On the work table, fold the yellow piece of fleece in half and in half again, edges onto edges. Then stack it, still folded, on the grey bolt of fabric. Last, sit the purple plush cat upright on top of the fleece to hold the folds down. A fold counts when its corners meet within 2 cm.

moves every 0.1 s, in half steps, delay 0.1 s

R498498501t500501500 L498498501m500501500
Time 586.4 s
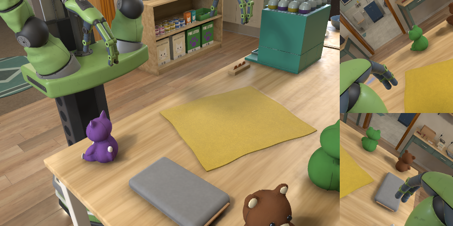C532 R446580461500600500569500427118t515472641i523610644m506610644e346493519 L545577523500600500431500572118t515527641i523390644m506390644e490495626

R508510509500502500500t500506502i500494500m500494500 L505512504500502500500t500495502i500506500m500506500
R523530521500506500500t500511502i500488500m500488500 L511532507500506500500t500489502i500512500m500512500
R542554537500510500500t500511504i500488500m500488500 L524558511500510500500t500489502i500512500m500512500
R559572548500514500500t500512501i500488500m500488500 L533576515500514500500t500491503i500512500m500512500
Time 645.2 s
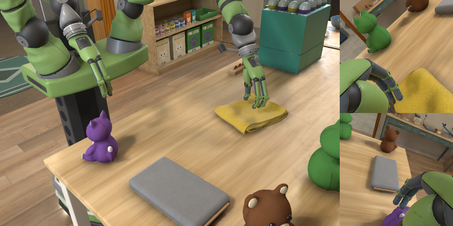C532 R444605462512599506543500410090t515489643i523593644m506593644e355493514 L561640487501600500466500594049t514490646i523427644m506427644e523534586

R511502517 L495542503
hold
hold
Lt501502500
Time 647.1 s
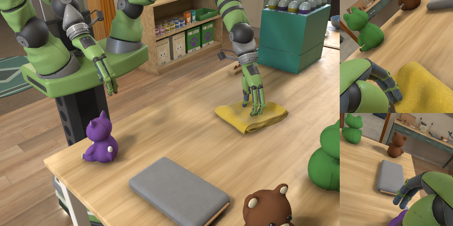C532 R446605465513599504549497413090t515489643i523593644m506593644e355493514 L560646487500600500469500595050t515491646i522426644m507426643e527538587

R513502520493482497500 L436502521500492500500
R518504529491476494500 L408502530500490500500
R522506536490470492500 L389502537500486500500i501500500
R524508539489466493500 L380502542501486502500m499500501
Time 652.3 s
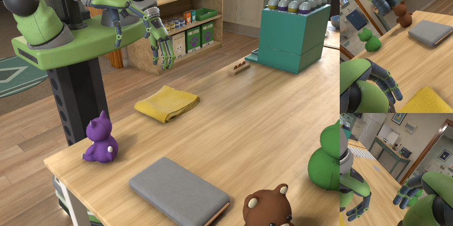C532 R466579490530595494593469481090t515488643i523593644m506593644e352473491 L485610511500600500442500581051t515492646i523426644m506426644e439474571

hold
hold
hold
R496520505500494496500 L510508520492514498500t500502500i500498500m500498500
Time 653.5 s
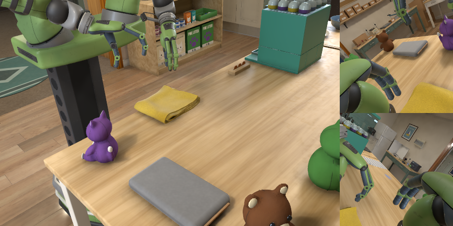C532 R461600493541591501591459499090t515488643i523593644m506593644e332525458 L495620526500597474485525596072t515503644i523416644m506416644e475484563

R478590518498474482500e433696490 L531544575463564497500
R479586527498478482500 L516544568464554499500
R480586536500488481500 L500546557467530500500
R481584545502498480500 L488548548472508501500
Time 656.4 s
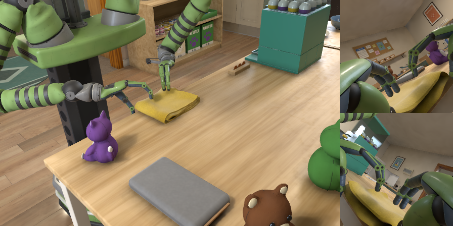C532 R465650509571570501570429501090t515488643i523593644m506593644e312629507 L488650532503571429497571570086t515510643i523409644m506409644e535550577

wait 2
R498500501
hold
R497500499
hold
R498498501
hold
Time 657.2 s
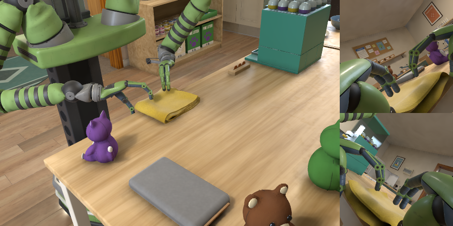C532 R464650508571570501570429501090t515488643i523593644m506593644e312629507 L488650532503571429497571571086t515510643i523409644m506409644e535550577

hold
Rt500505501i500495500m500495500 L498500501t500497500i500505500m500505500
Rt500511502i500489500m500489500 Lt500491502i500510500m500511500
R499500503t500512502i500488500m500488500 Lt499490502i500512500m500512500
Rt500511502i500488500m500488500 Lt499489502i500512500m500512500
Rt500512502i500488500m500488500 Lt500489501i500512500m500512500
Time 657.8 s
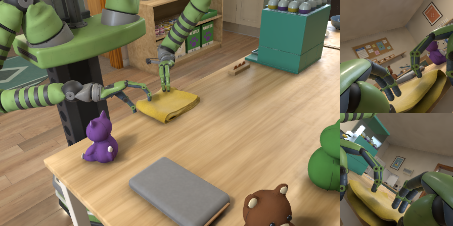C532 R464650508571570501570429501065t515501645i523581644m506580644e312629507 L488650532503571429497571571064t515500645i523421644m506421644e535550577

Rt500512501i500488500m500488500 Lt500489501i500512500m500512500
Rt500512501i500488500m500488500 Lt500489501i500513500m500512500
Rt500511501i500488500m500487500 Lt500488501i500513500m500512500
Rt500512500i500488500m500487499 Lt500488500i500513499m500513499
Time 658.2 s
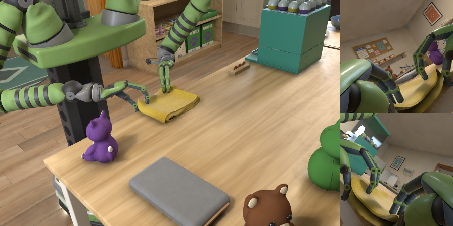C532 R464650509571570501570429501037t515515647i523566644m506566644e312629507 L488650532503571429497571570037t515487646i523436644m506435645e535550577

Rt500512500i500488500m500492500 Lt500488500i500507499m500506499
Rt500510499i500493499m500493499 Lt500489500i500506499m500507499
Rt500505500i499497499 Lt499494501i499507498m500505498
Ri499493498m499496498 Lt500486501i498513496m500509497
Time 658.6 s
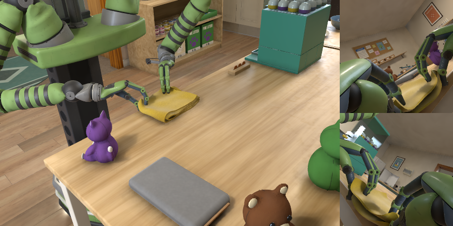C532 R464650509571570501570429501022t515524647i524562645m507560645e312629507 L488650532503570429497571570023t516478647i524441645m506439645e535550577

Rt500511500i498487496m499494497 Lt501477499i497518493m500512495
Rt501520500i497482494m499491496
Rt501524499i497482493m500490496
Ri497483493 Lt501480499i497517494m499512496
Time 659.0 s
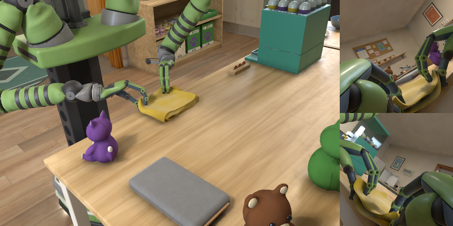C532 R464650509571570501570429501017t515526647i524558645m506558644e312629507 L488650532503570429497571570017t516473647i524442644m507440645e535550577

Rt501522498 L500502504i497518494
Ri497483493m499491496 Lm499513495
R499502498 L500504504
Rt501519499i497483494 L499504506t501481498
R500504500t501517499i497484494m500491497
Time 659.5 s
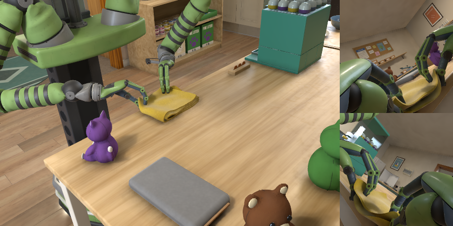C532 R464650509571570501570429501015t515529647i524558645m506558644e312629507 L488650532503570428497572570016t516473647i524443645m506441645e535550577

Rt501515499i497485495m500492497
Rt501514499i497486495 L500504504t501481499
R500506500 L499504503t500482499i497516494m500511496
Rt500513499i497487495 Lt500484499i497515494
Rt500512499m499493497 L498504504
R500506500 Lt500485500i497514495
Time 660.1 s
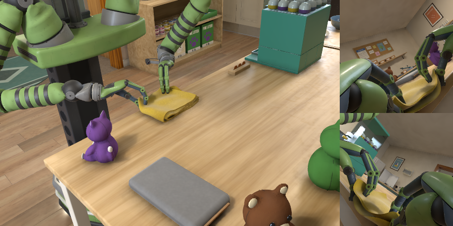C532 R465650509572570501570428501015t515528647i524558645m507558644e312630508 L487650532503570428497572570017t515474647i524444645m507441645e535550577

Rt501512500 Lt500485500m499510496
R498506501t501511500i498488496 L498504504
Rm500493498 Lt501482499i497515494m499511496
R501506502 Lt501478498i497517493m500512495
R501506502t501514499i498487495 L498504504
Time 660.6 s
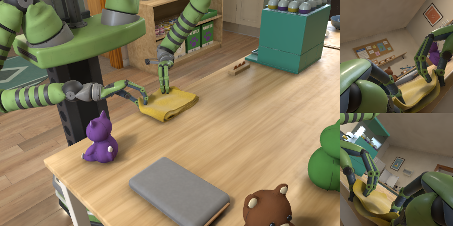C532 R465650509572570501570428501016t515527647i523558645m506558644e312630508 L487650532503570428497572570017t515475647i523444645m506442645e535551577

Rm500493497
Rt501514499 L498506504t501480499
R499506503t501513499 Lt501482499i497516494m499511496
Rt501512500i498488496 Lt500483499i498515494
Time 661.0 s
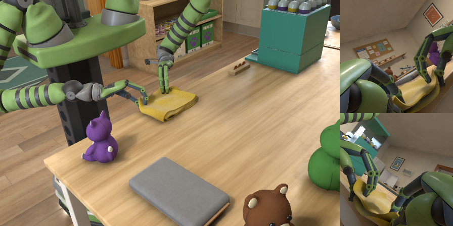C532 R465650510572570501570428501016t515527647i524557645m507557644e312630508 L487650532503570428497572570017t516474647i523444645m506442645e535551577

R499508503 Lt500484499
Rt500511500i498489496 L498506504t500484499i498514494m500510496
Rt500512500 Lt500485500i497513495
Rt501515499i498487495
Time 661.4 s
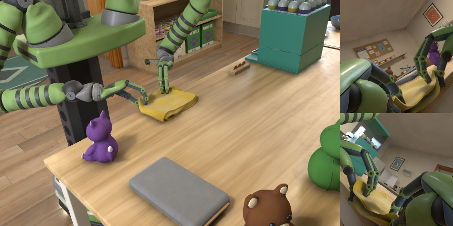C532 R465650510572570501570428501016t515527647i523557645m506557644e312630509 L487650532503570428497572570018t515475647i524444645m506442645e535552576

Rt501516499i498486495m499493497 L499504503
Rt501518499m499492497 Lt501481499i498515494m500511496
Rt501517499 Lt501478498i497517493m500512495
Rt501516499 Lt501477498
Rm500493497
Rt501515499i498487495 Lt501480499i497516494
R502494499 L500492500t501482499i498515494m499511496
R504472495m500493498 L505470497t500483499
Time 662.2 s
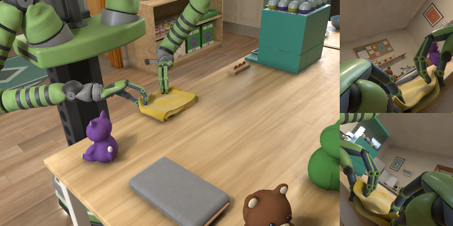C532 R465650510572570501570428501015t515527647i524557645m506557644e312630509 L487650532503570428497572570017t515474647i523444645m506442645e535551576

R513444487t501514500i497488496 L513444487t500484499i498514494m500510496
R520418476 L521420477i497513495
R528404469499500503500t501509500i498490497 L529404468504500500500t500487500i497512496
R533400458499502506500t501506500i499491497m499495498 L536400456504502500500t500491500i498510497m499508497
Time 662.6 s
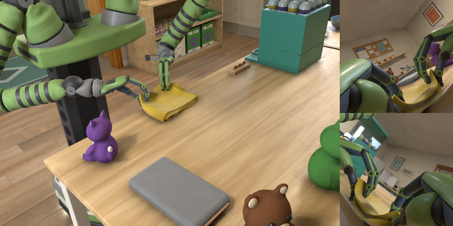C532 R467642507571571501570429501012t514529647i523556645m507556645e316630504 L489642529503571429497571570014t515473646i524445644m507443645e535537578

R537402451499504506500t501505499i499492497e564498436 L541400448506504499500t500493500i498509497m499507497e463346523
R542404446499506506500t501504499m500496498e565480415 L544404442506504499500t500494500i499507498m499506498e455352526
R540408440499506506500i498493497e562460400 L543406437507504500500t500495500e450360529
R537412434500506507500t500505500i499494498e553432384 L540408432507504500500m500505498
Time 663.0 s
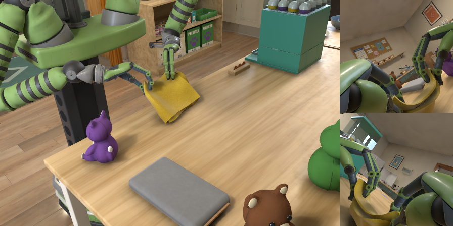C532 R473626499568573500573432500014t515527646i524556645m506556645e326628491 L495627521502573432498568573016t515476647i524446645m506444645e528513582

R531414429500504507500t500503500e545418387 L536412426507504500500
R527418422500504507500i499494498e536410395 L530414420507502500500
R523422420499504506500t500502500i499495498m499497499 L523420417507502500500t500493500
R518426420499504506500 L520424419506502499500
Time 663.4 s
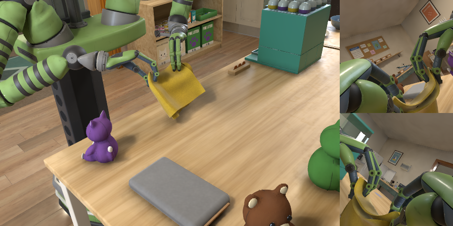C532 R478613487565576499576435498015t515526646i524556645m507555645e333614474 L501613509500576435500565576016t515477647i524446645m506445645e520497586

R514440435t500502500 L515438434504502500500
R508462460499502503500t500503500 L510458459
Rt500504500
Rt500505500i499494498
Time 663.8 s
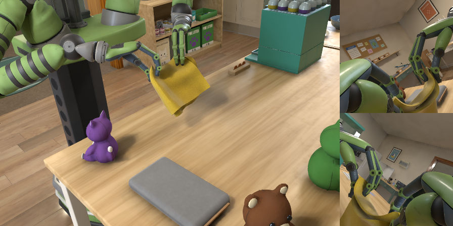C532 R481604477563577498577437497015t515525646i524556645m506555645e335605467 L503605498499577437500563577016t516477647i524446645m506445645e515491588

L501496502
hold
hold
hold
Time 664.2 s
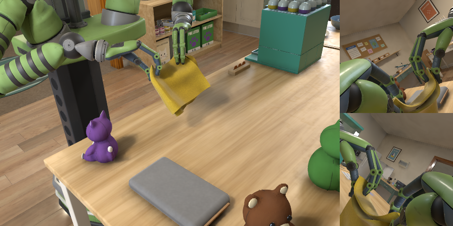C532 R481604477563577498577437497015t515526646i524556645m506555645e335605467 L503604498499577437500563577016t516477647i524446645m506445645e515491588

hold
hold
hold
hold
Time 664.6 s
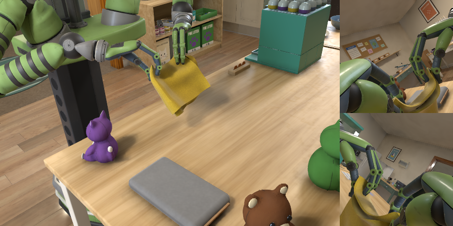C532 R481604477563577498577437497015t515526646i524556645m506555645e335605467 L503604498499577437500563577016t516477647i524446645m506445645e515491588

hold
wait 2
Rt500504500
hold
hold
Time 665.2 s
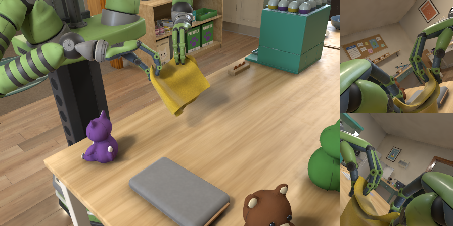C532 R481604477563577498577437497015t515526646i524556645m506555645e335605467 L503604498499577437500563577016t516477647i524446645m506445645e515491588

hold
hold
hold
hold
